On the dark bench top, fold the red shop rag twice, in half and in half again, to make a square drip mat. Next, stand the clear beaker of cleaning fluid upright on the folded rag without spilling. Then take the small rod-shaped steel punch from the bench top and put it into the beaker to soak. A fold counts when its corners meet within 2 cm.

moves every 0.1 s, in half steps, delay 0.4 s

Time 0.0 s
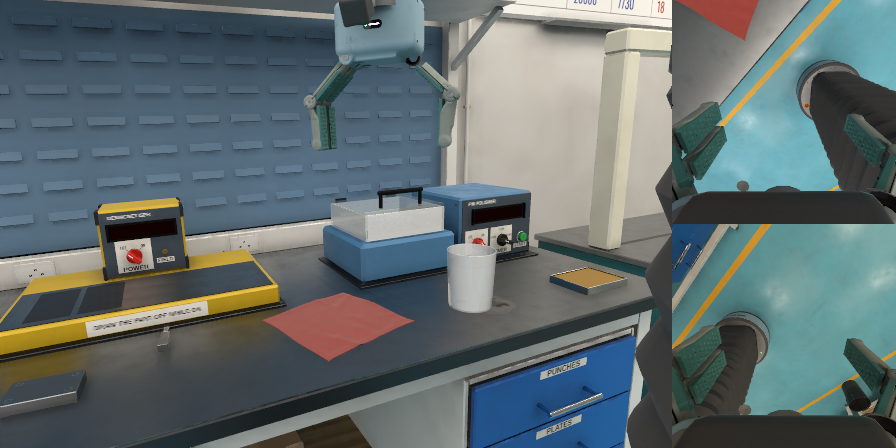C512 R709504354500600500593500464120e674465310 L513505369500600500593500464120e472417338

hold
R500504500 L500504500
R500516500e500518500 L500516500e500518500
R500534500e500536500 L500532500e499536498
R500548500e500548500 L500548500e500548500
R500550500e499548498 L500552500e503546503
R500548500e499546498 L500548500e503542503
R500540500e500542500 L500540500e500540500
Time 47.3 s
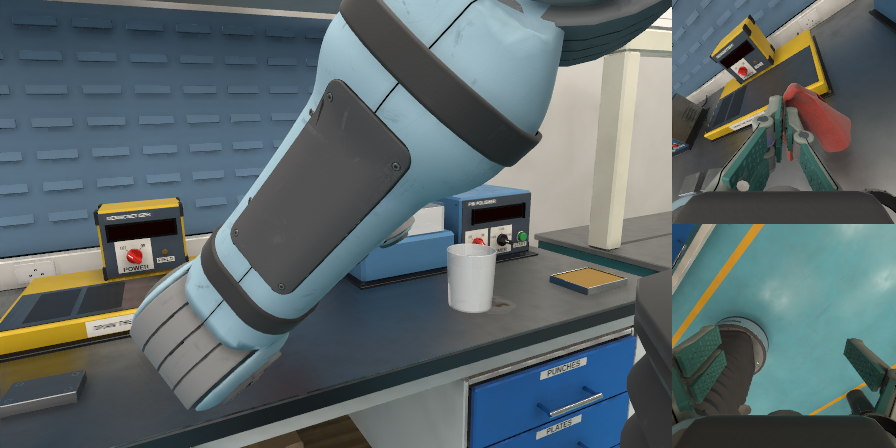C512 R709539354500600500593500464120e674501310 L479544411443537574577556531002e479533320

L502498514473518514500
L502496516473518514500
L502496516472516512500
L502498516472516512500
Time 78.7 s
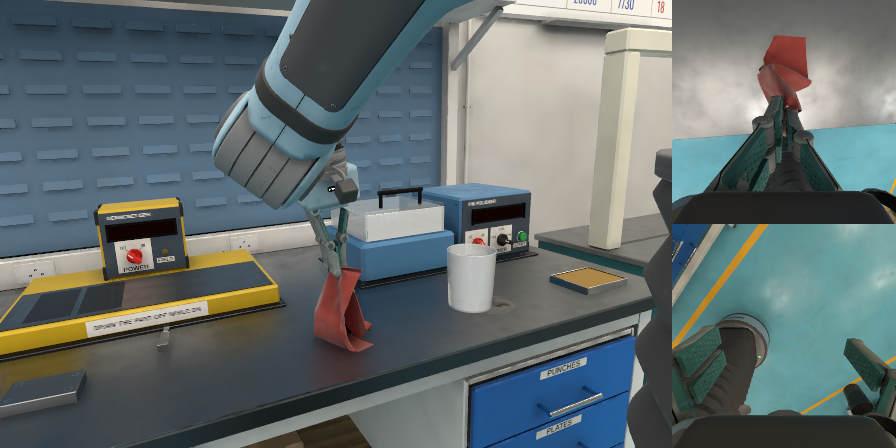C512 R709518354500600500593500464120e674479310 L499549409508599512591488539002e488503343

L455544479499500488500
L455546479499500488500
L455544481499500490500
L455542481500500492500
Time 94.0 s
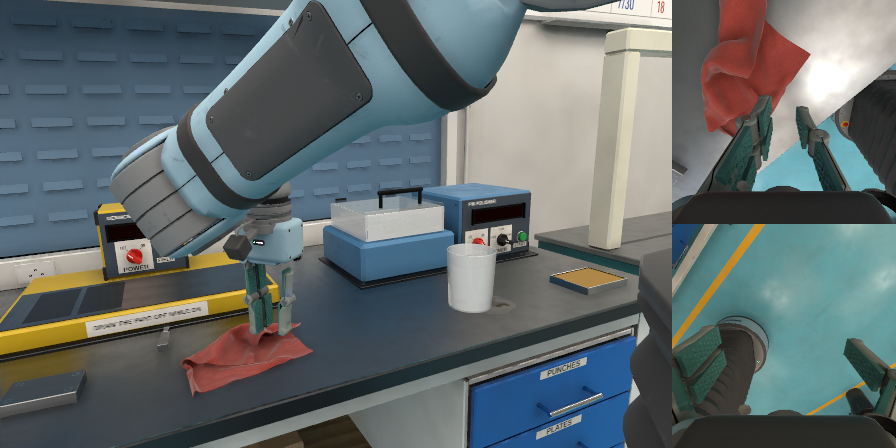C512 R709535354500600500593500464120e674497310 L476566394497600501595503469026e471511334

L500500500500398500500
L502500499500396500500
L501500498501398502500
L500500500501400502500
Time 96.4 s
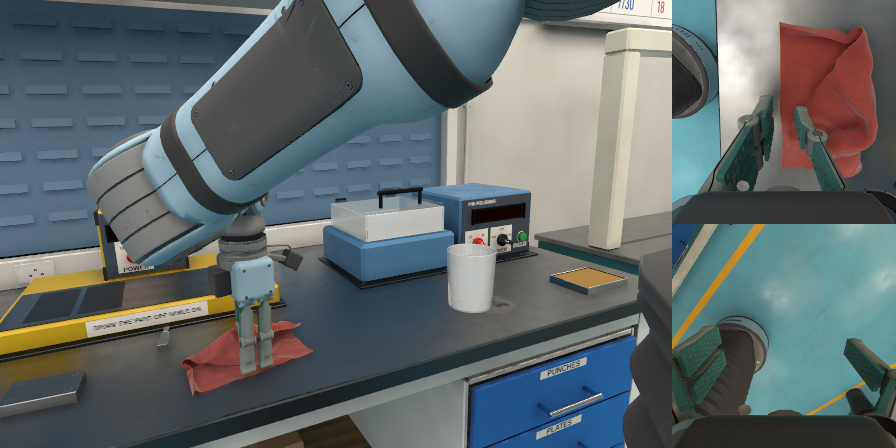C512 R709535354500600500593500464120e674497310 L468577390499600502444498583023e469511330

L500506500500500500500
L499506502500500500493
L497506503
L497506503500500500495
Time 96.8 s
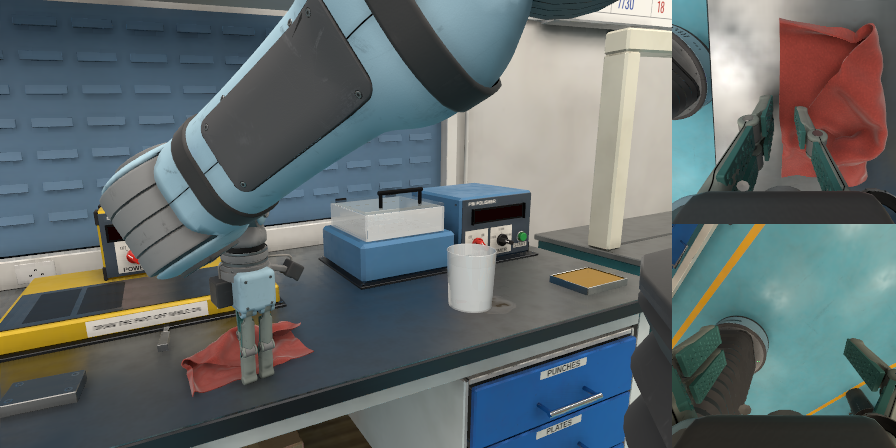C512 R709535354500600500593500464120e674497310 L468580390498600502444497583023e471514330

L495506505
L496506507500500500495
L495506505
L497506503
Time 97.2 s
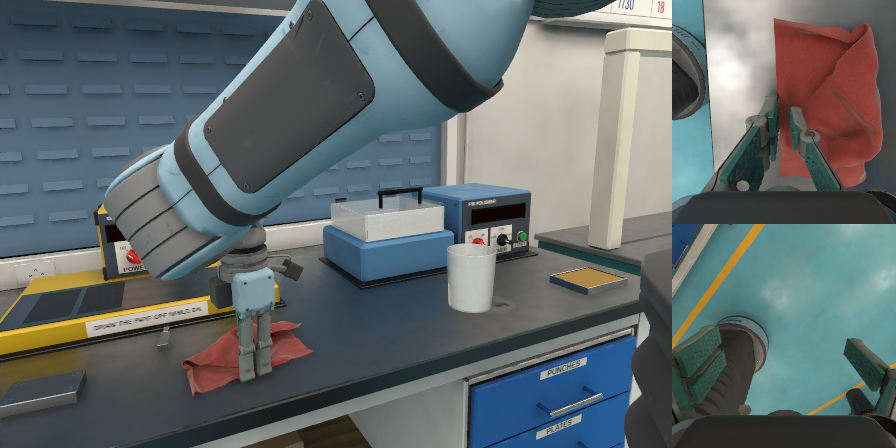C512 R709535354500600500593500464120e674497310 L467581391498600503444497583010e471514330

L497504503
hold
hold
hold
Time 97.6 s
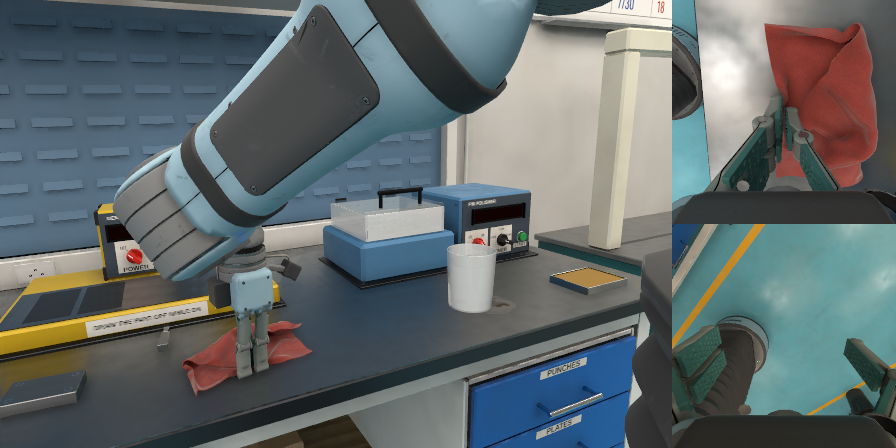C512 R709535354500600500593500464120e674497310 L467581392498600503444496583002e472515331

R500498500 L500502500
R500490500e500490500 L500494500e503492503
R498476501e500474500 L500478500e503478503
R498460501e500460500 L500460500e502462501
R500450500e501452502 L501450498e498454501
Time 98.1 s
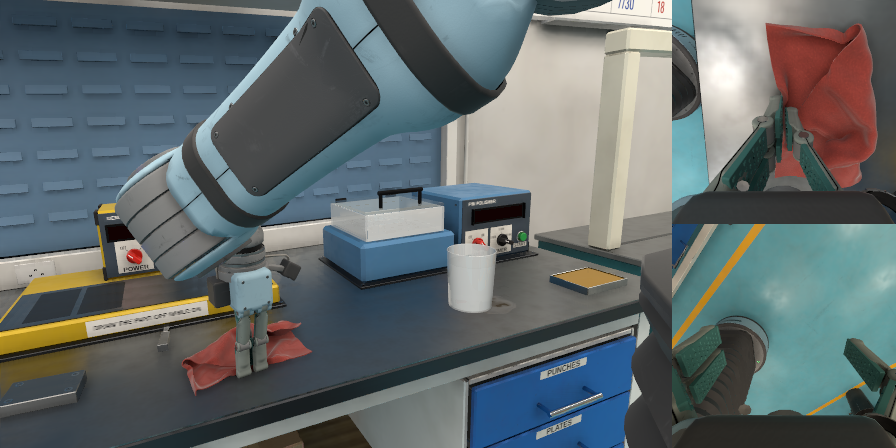C512 R709535354500600500593500464120e674497310 L466581393498600503444496583002e473515332

R502446499e501450502 L501446498e496450499
R501454498e500454500 L499452498e498454501
R500456500e500456500 L498456501e501456502
R500460500e500460500 L500460500e502460501
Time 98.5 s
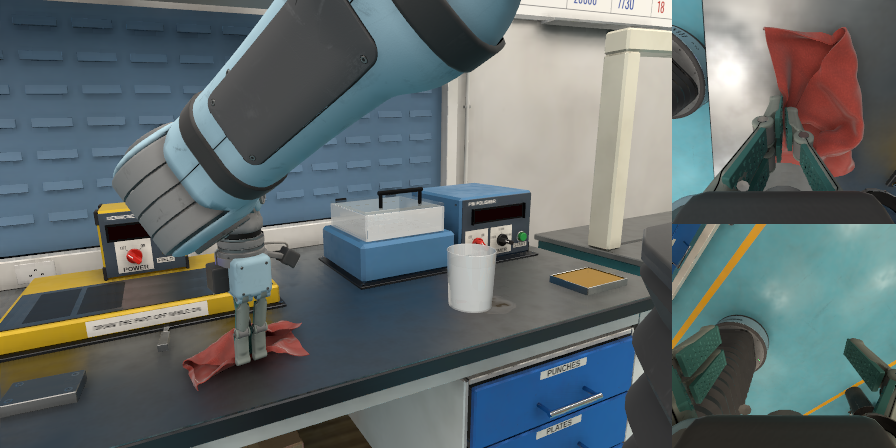C512 R709528355500600500593500464120e674492310 L466575393498600503444497583002e473510332

R500468500e499464498 L500468500e505464503
R500486500e499480498 L499484498e507480502
L500496500500500500500
hold
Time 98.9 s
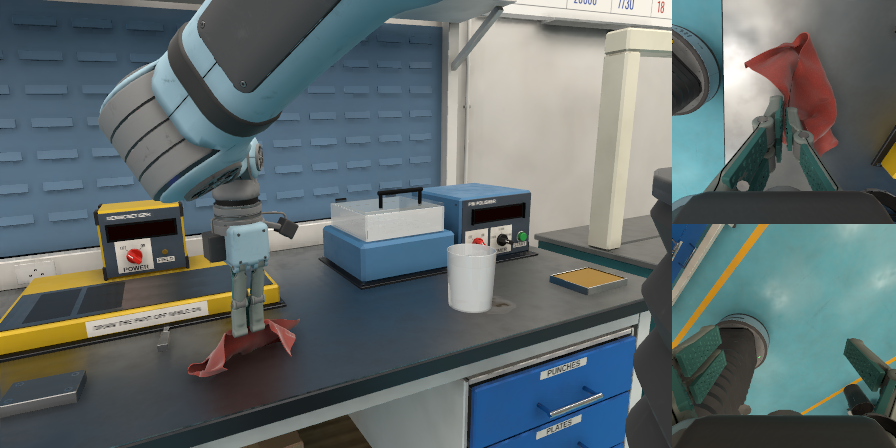C512 R709518355500600500593500464120e674481310 L466564393498600503444497583002e472500332

R500498500
hold
hold
hold
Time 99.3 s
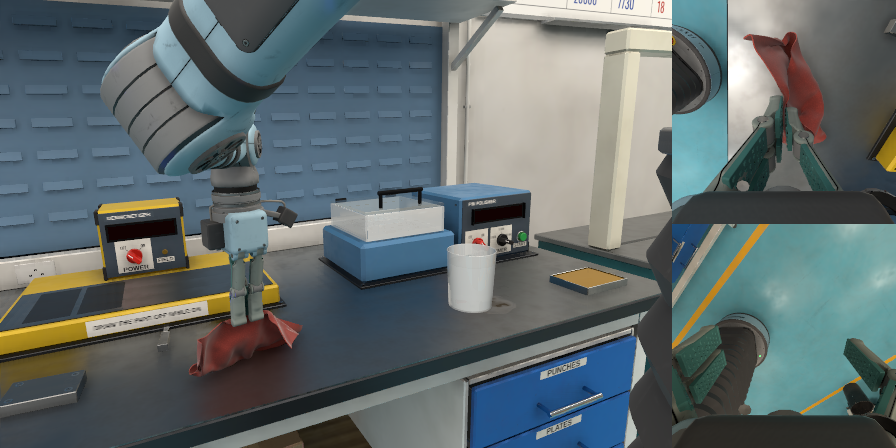C512 R709515354500600500593500464120e674476310 L466561393498600503444497583002e473495332

hold
hold
hold
hold
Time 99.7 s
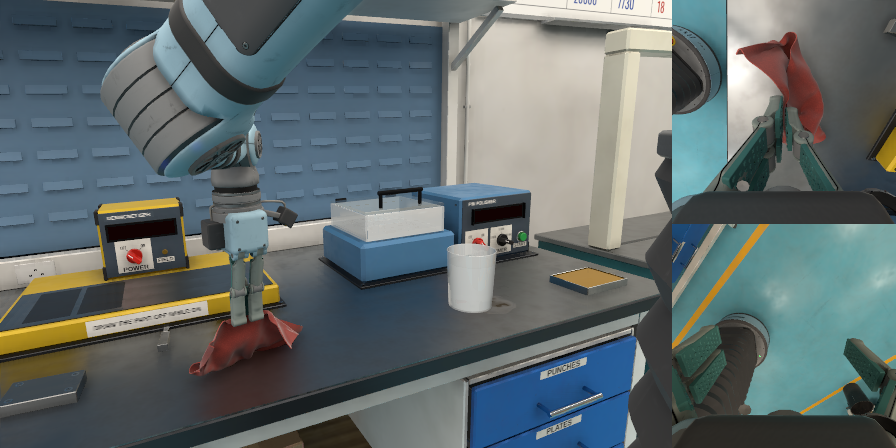C512 R709515355500600500593500464120e674476310 L466561393498600503444497583002e473495332

hold
hold
L503472510
L507444519500502500500
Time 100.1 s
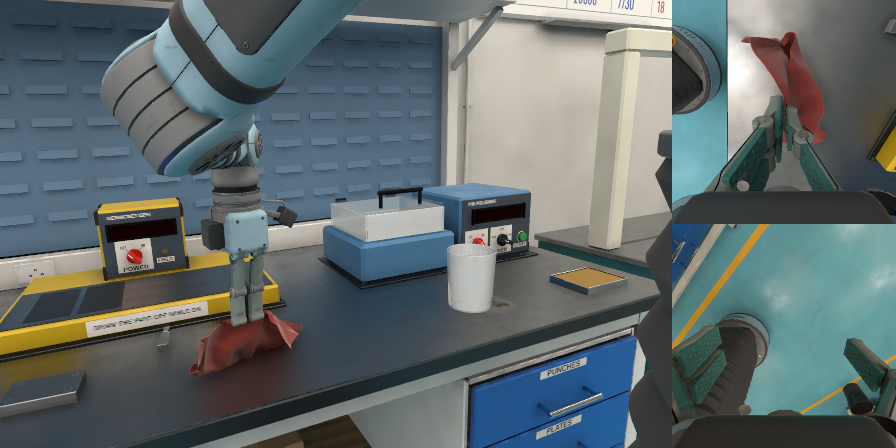C512 R709515355500600500593500464120e674476310 L466561393498600503444497583002e473495332

L509434525500506500500
L509436526500508500500
L514438529502512501500
L517440533505518503500
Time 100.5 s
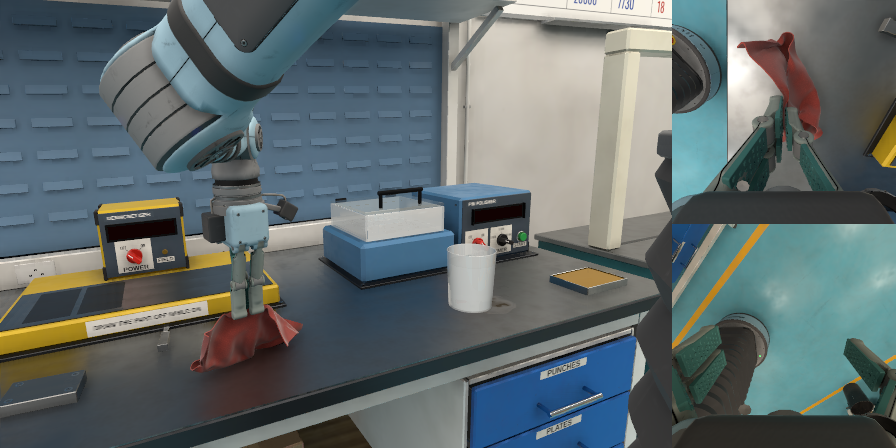C512 R709515354500600500593500464120e674476310 L467557394498600503444497583002e473494332

L520442536505524503500
L525446537507528502500
L528454532507530504500
L529462529506534507500
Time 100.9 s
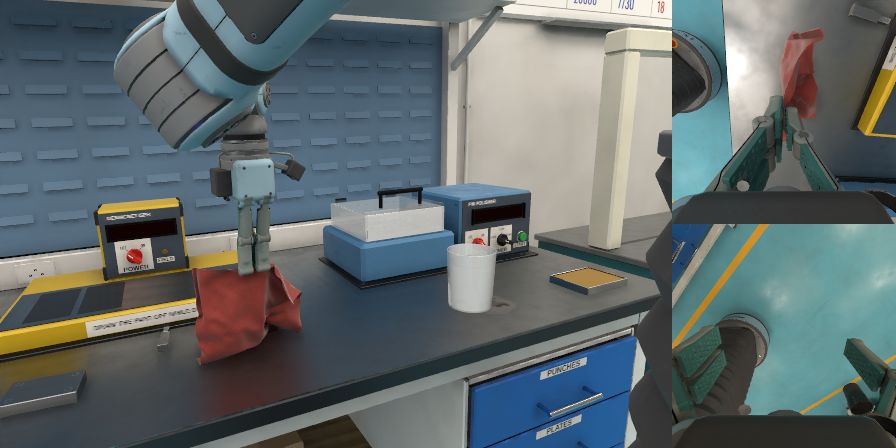C512 R709515355500600500593500464120e674476310 L469543400497600504451495587002e473490337

L528470525504534505500
L527474524502536506500
L526480520502534506500
L524482518504532505500
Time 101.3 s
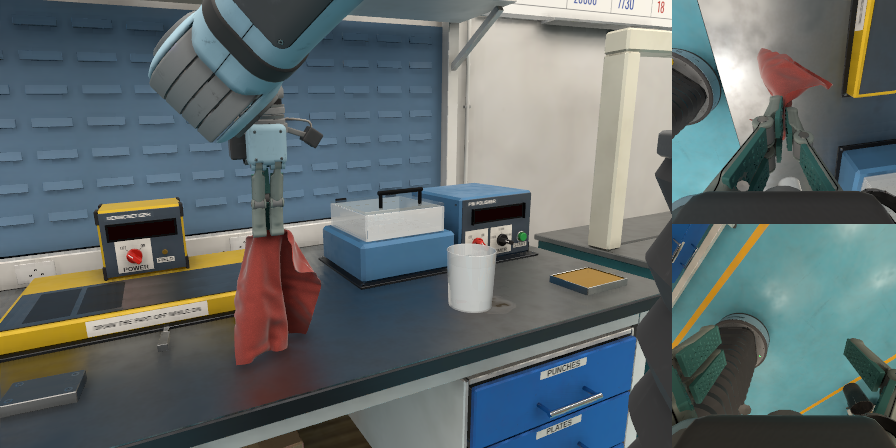C512 R709515355500600500593500464120e674476310 L475532407496599509470490595002e477489343

L513488511503520503500
L505496503
hold
hold
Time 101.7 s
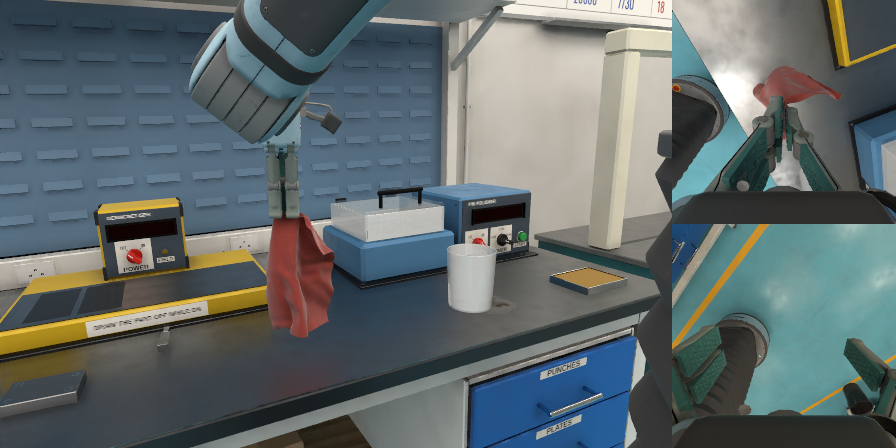C512 R709515355500600500593500464120e674476310 L480527412494599512497488599002e483489348

hold
hold
hold
hold
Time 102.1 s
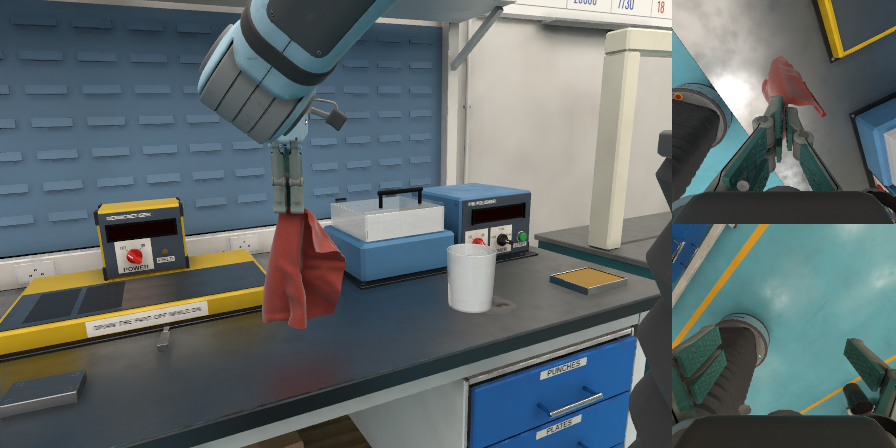C512 R709515354500600500593500464120e674476310 L482526413494599513503487599002e485489349

hold
hold
hold
hold
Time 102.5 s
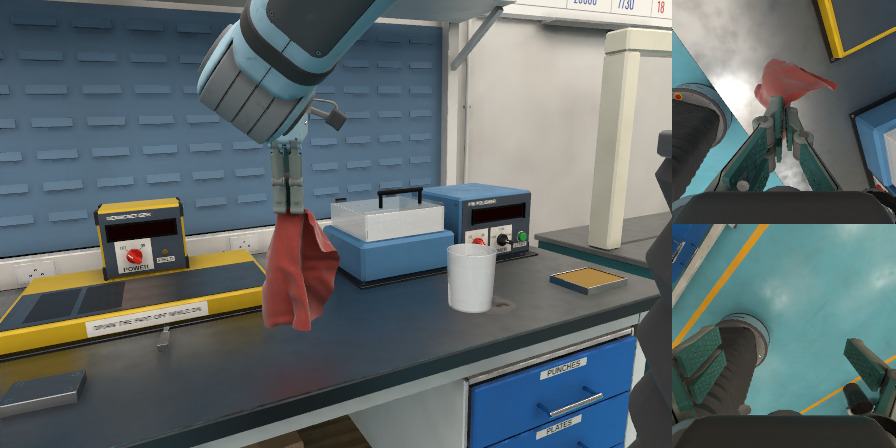C512 R709515355500600500593500464120e674476310 L482526413494599513503487599002e485489349

hold
hold
hold
hold
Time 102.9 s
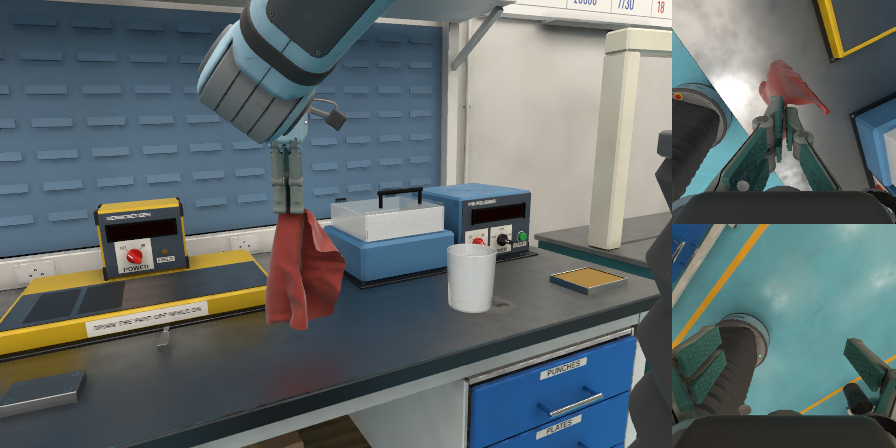C512 R709515355500600500593500464120e674476310 L482526413494599513503487599002e485489349

hold
hold
hold
hold
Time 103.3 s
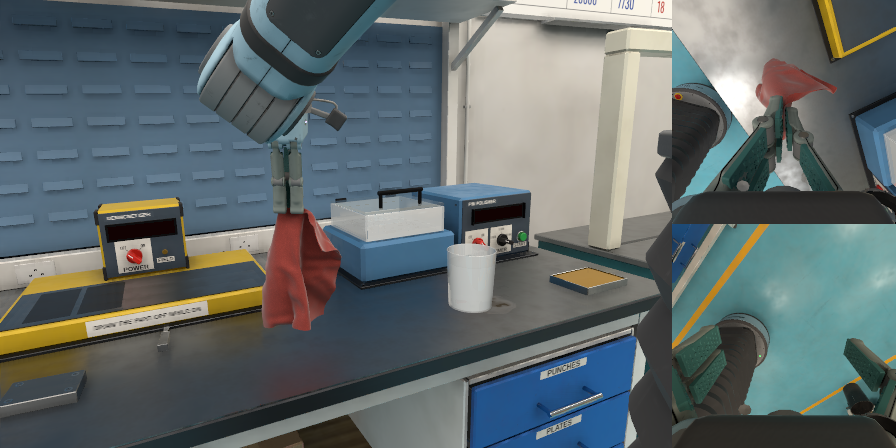C512 R709515355500600500593500464120e674476310 L482526413494599513503487599002e485489349

hold
hold
hold
hold
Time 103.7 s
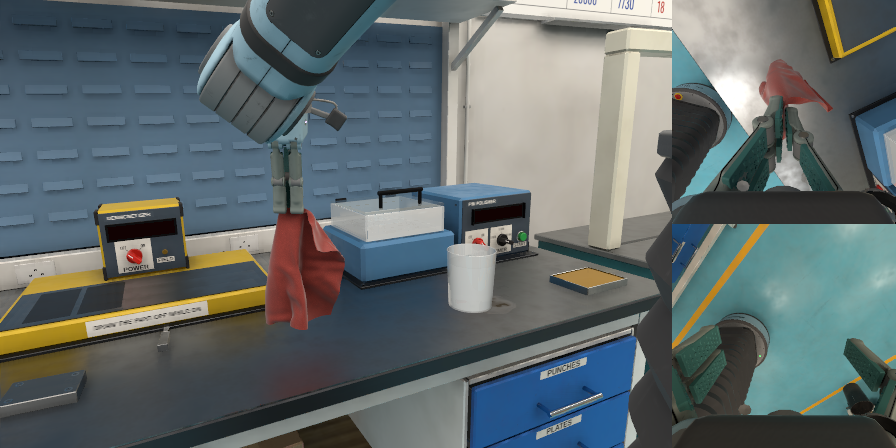C512 R709515355500600500593500464120e674476310 L482526413494599513503487599002e485489349

hold
hold
hold
hold
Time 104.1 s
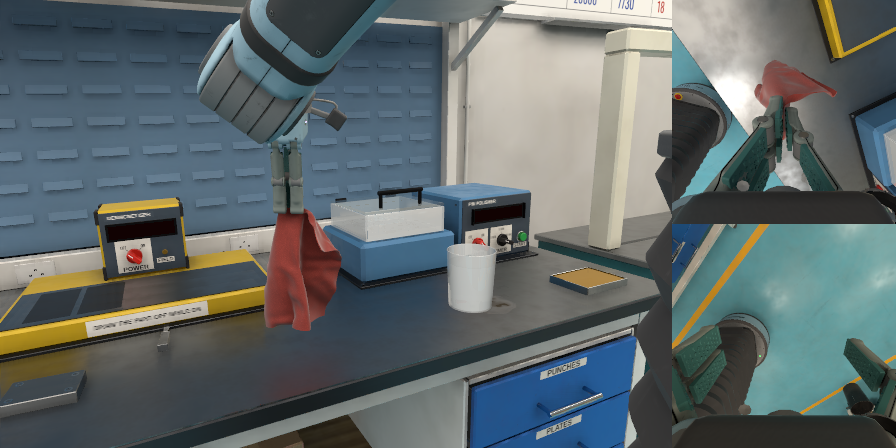C512 R709515355500600500593500464120e674476310 L482526413494599513503487599002e485489349

hold
hold
hold
hold
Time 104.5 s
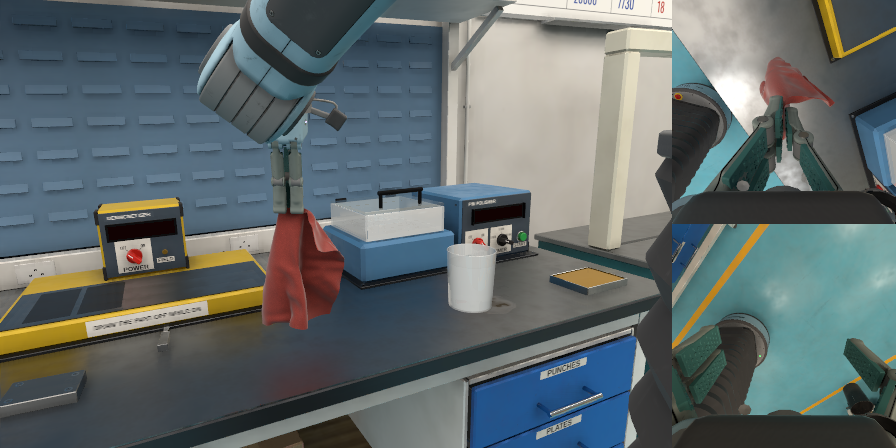C512 R709515355500600500593500464120e674476310 L482526413494599513503487599002e485489349

hold
hold
hold
hold
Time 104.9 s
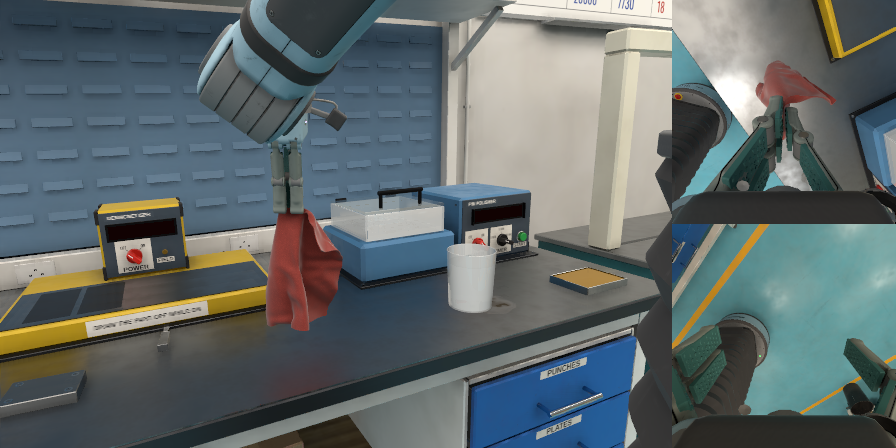C512 R709515355500600500593500464120e674476310 L482526413494599513503487599002e485489349

hold
hold
hold
hold
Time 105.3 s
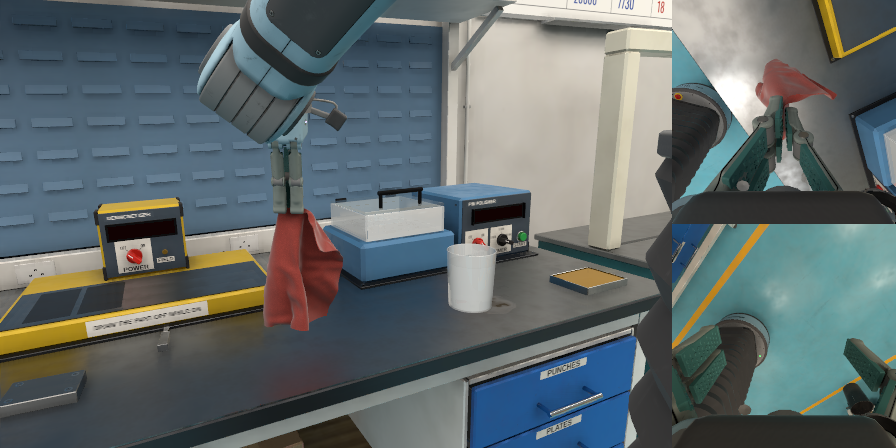C512 R709515355500600500593500464120e674476310 L482526413494599513503487599002e485489349

hold
hold
hold
hold
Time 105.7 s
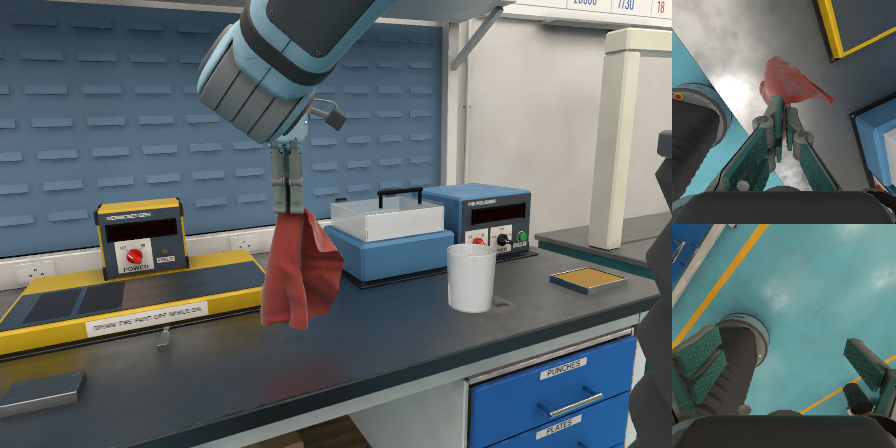C512 R709515355500600500593500464120e674476310 L482526413494599513503487599002e485489349

L520500505499516502500
L538500508495530505500
L546500510496534507500
L547500512496534507500
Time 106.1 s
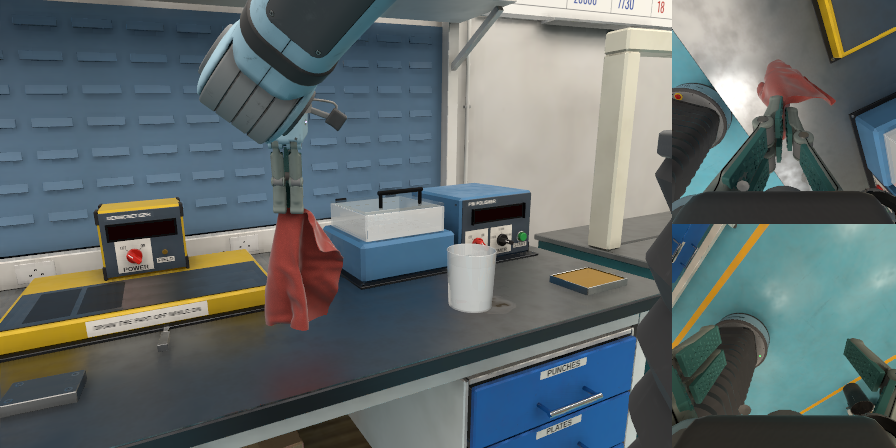C512 R709515355500600500593500464120e674476310 L482526413494599513503487599002e485489349

L547500512496534507500
L544500510497534505500
L544500510497534505500
L546500510497536505500
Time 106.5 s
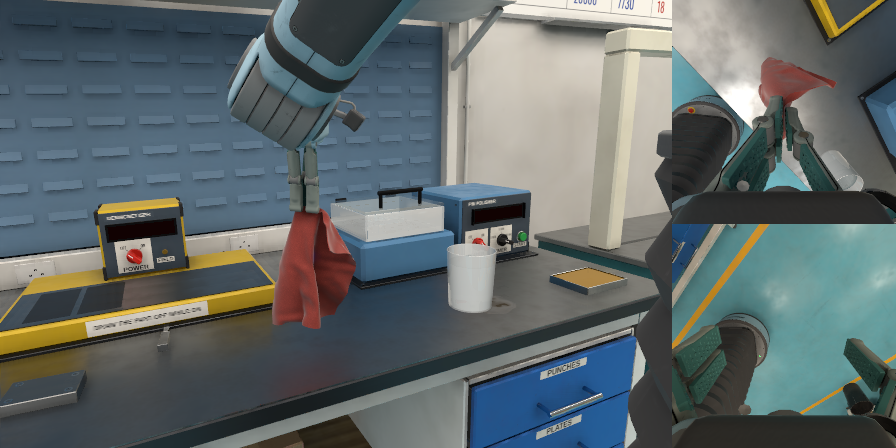C512 R709515355500600500593500464120e674476310 L489526415493599512524490597002e490491352

L548500509499536504500
L548502509499534504500
L549502511499534504500
L549502511499534504500
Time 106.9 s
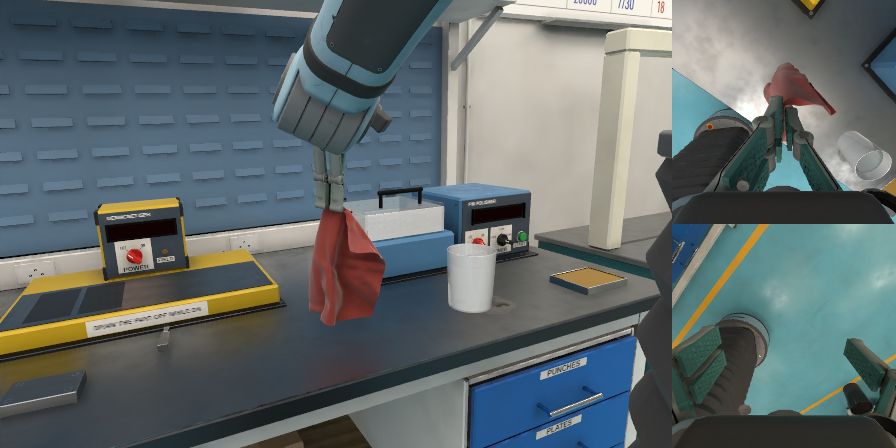C512 R709515355500600500593500464120e674476310 L499526418491599511549494587002e499493356

L552502508501536504500
L552502508501534502500
L550506507499534502500
L543512505494532502500
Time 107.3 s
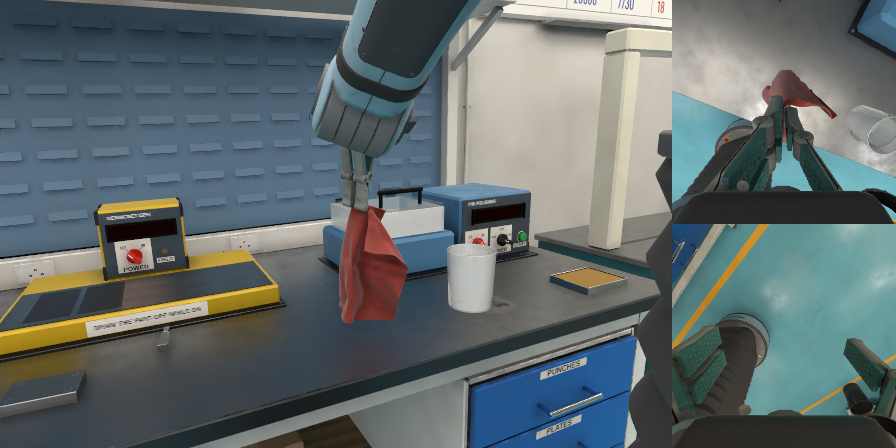C512 R709515355500600500593500464120e674476310 L510527420491599513570497571002e507494358

L522524498490526503500
L499534490484518502500
L477540484482508503500
L461544480485502504500
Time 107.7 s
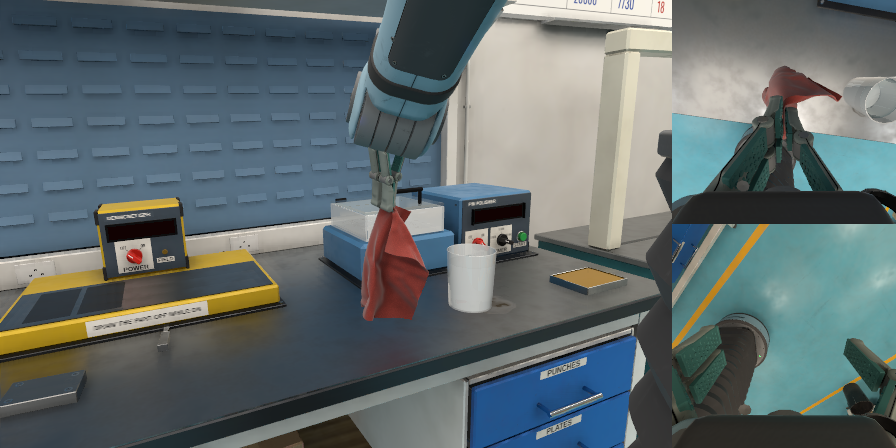C512 R709515354500600500593500464120e674476310 L521528422492599514586500551002e516495359

L455542479489500505500
L455542481491500505500
L457542481493500504500
L455542481495500504500
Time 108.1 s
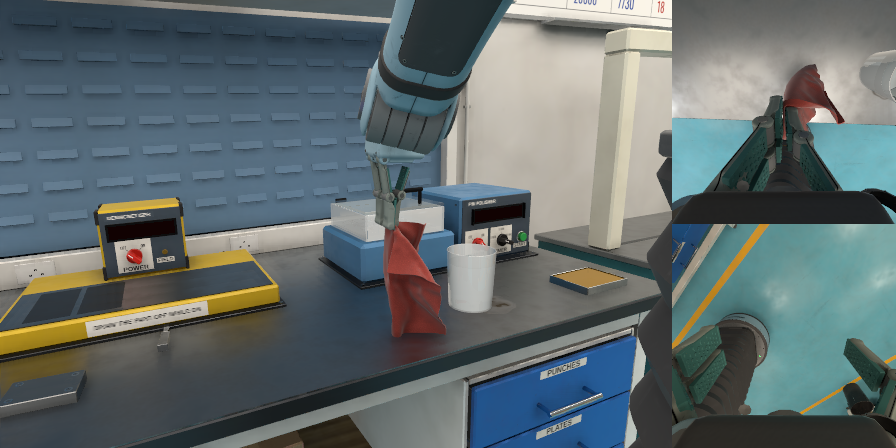C512 R709515355500600500593500464120e674476310 L520536419491600503591507541002e519495360

L455542481497500503500
L455540481499500502500
L455540479499500502500
L453542480
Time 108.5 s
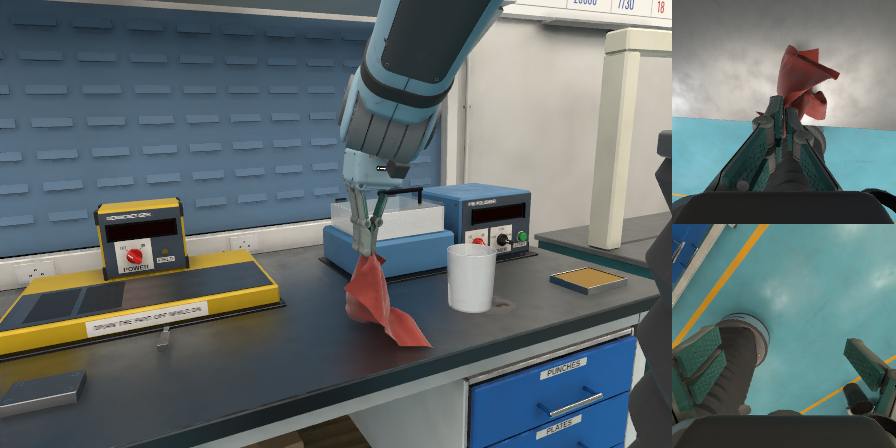C512 R709515355500600500593500464120e674476310 L510546415488599496591513540002e514496358

L455540481
L460534482
L476522488
hold
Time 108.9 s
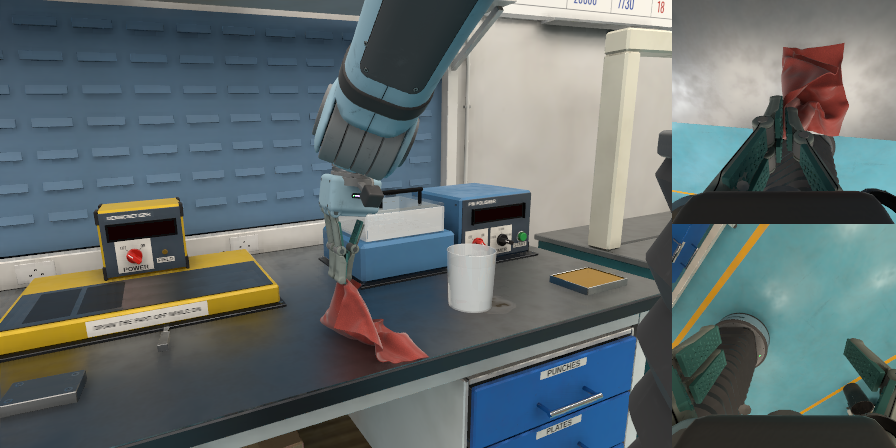C512 R709515355500600500593500464120e674476310 L500555411487599494591515540002e508499355

hold
hold
hold
hold
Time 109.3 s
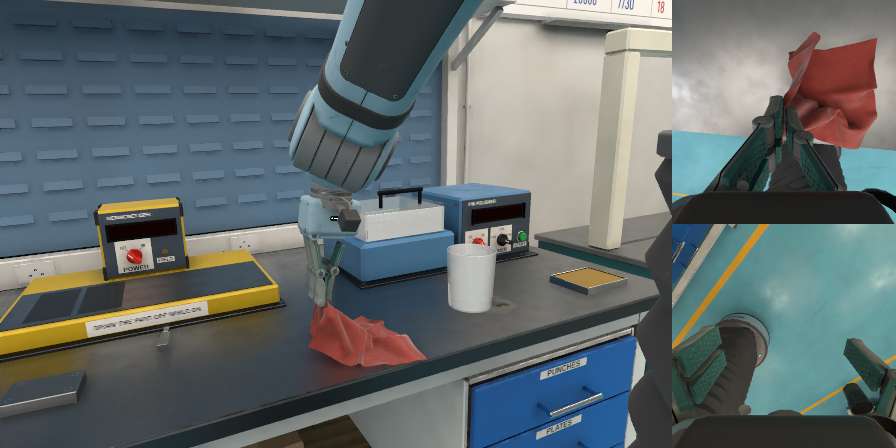C512 R709515354500600500593500464120e674476310 L493561408487599494591515540002e503502351

hold
hold
hold
hold
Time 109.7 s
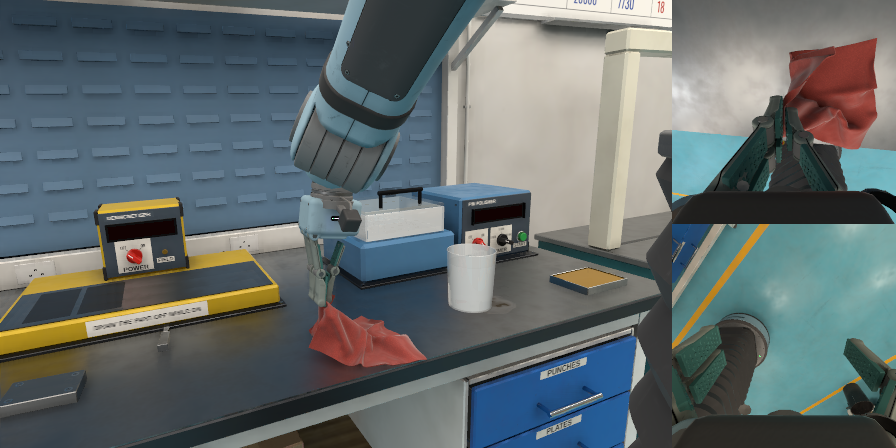C512 R709515355500600500593500464120e674476310 L493561408486599494591515540002e503502351

hold
hold
hold
hold
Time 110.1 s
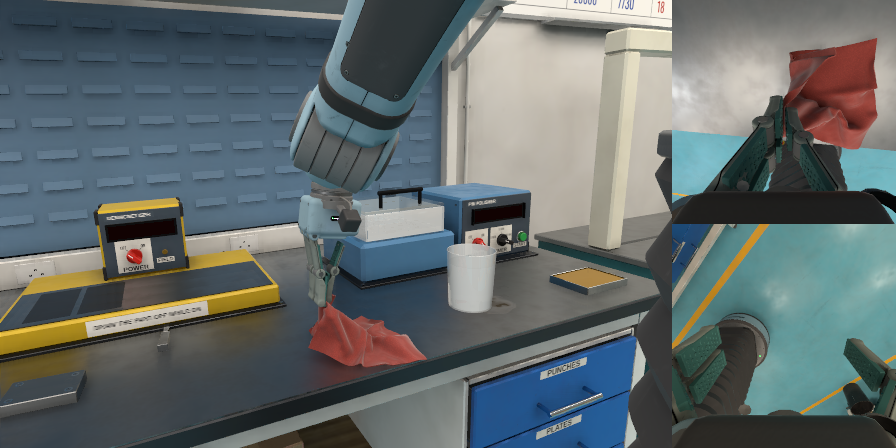C512 R709515355500600500593500464120e674476310 L493561408486599494591515540002e503502351

hold
hold
hold
hold
hold
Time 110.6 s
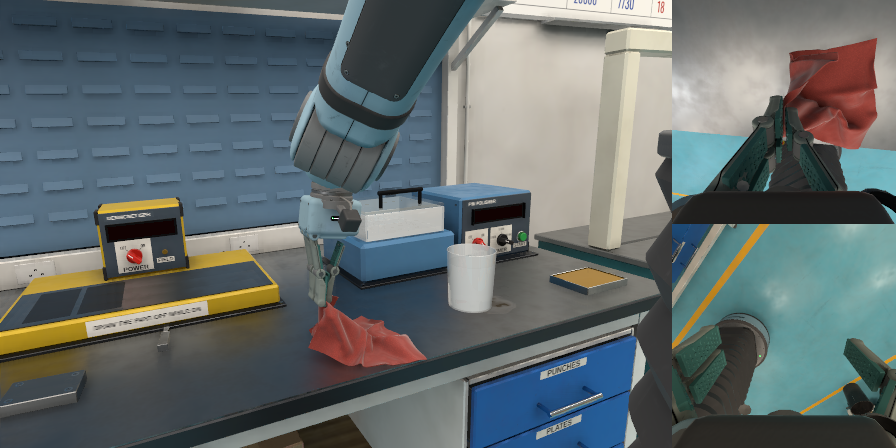C512 R709515355500600500593500464120e674476310 L493561408486599494591515540002e503502351

hold
L488514503505500503500
L477528506509500504500
L474532509511500503500
L474532509513500503500
L472530512515502502500
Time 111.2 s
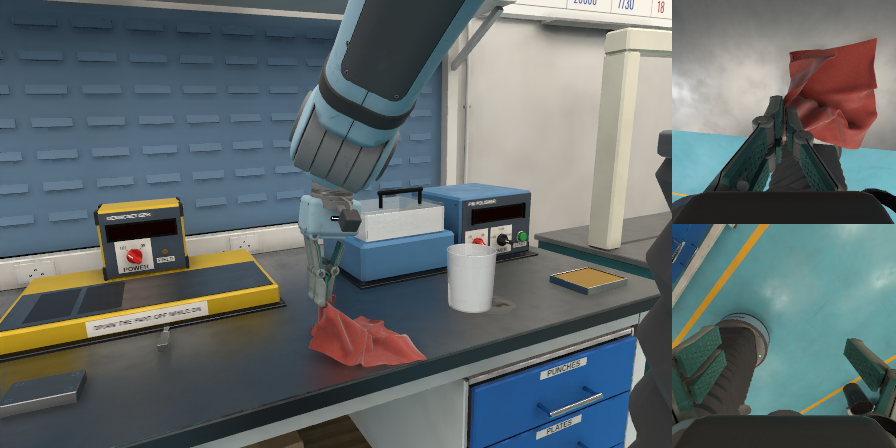C512 R709515355500600500593500464120e674476310 L493561408486599495591515540002e503502351

L472530512517502501500
L472528510516500498500
L469526507513502496500
L465522499512502497500
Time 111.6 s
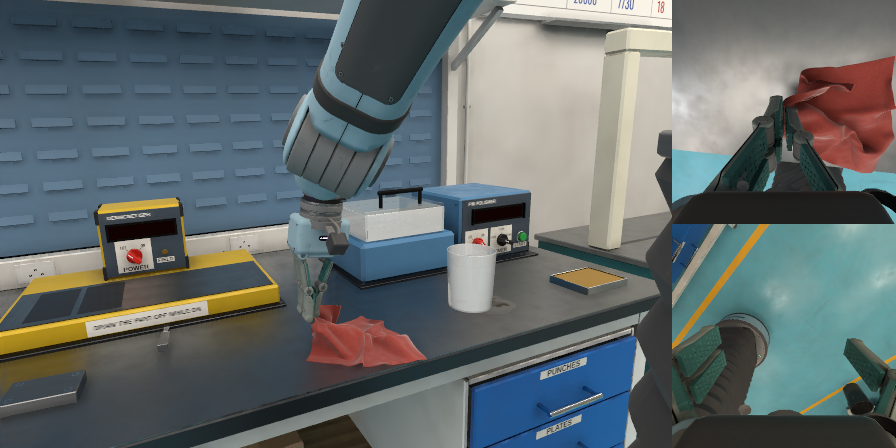C512 R709515355500600500593500464120e674476310 L487569410485599502590513541002e501503350

L463516496510500497500
L462512490506500498500
L463506485
L476502490
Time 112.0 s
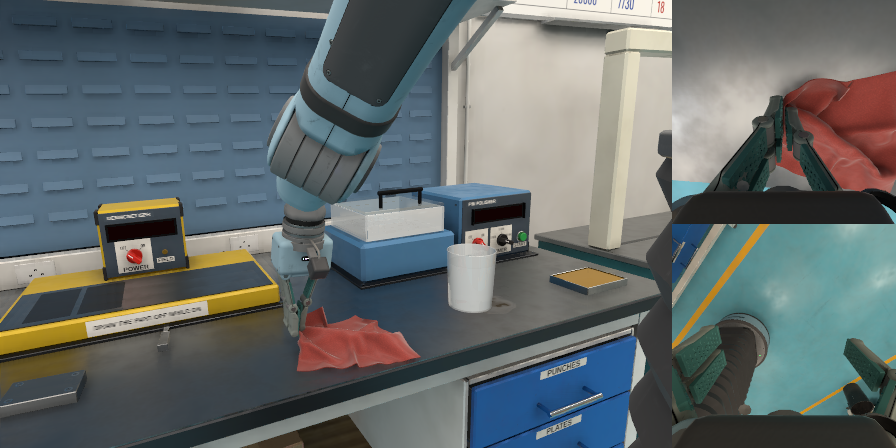C512 R709515354500600500593500464120e674476310 L481575412486598512591508541002e498503347

hold
hold
hold
hold
